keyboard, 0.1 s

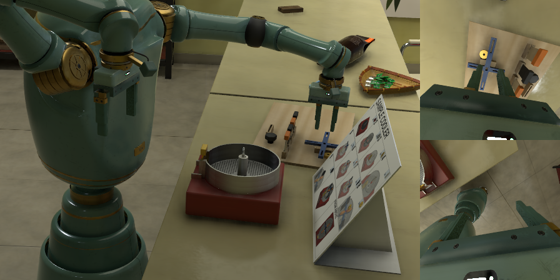R -167 587 1354, 0 100 0, -39 0 -92, 110. L 370 796 1855, -1 100 0, -97 -1 25, 33. Base. Camera 897, 2 42 91, 100 -5 0

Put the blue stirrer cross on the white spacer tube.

L> f9
